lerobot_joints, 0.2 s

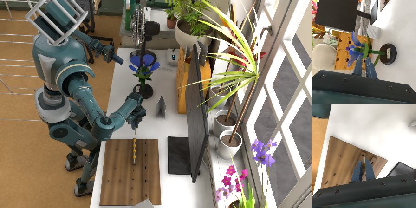R joints 70 90 -91 131 -104 75 -60, 294 -357 865, 0 0 -100, 98 22 0, 11. L joints 28 70 -60 129 -146 4 -67, 401 109 946, 54 -80 -24, -14 20 -97, 11. Torso joints 391. Base. Camera -127 -1315 2111, 35 61 -71, 89 -44 6
{"right_j1.pos": 70.0, "right_j2.pos": 89.5, "right_j3.pos": -90.9, "right_j4.pos": 130.6, "right_j5.pos": -104.1, "right_j6.pos": 74.6, "right_j7.pos": -59.6, "right_grip.pos": 10, "left_j1.pos": 27.6, "left_j2.pos": 69.8, "left_j3.pos": -59.9, "left_j4.pos": 129.5, "left_j5.pos": -146.1, "left_j6.pos": 3.8, "left_j7.pos": -67.3, "left_grip.pos": 10, "t1.pos": 391.1, "forward.pos": 0.0, "left.pos": 0.0, "turn_left.pos": 0.0}

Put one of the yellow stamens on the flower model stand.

{"right_j1.pos": 72.9, "right_j2.pos": 85.5, "right_j3.pos": -87.3, "right_j4.pos": 131.2, "right_j5.pos": -100.6, "right_j6.pos": 80.3, "right_j7.pos": -59.5, "right_grip.pos": 7, "left_j1.pos": 27.6, "left_j2.pos": 69.8, "left_j3.pos": -60.0, "left_j4.pos": 129.5, "left_j5.pos": -146.1, "left_j6.pos": 3.8, "left_j7.pos": -67.3, "left_grip.pos": 10, "t1.pos": 391.2, "forward.pos": 0.1, "left.pos": 0.0, "turn_left.pos": 0.0}
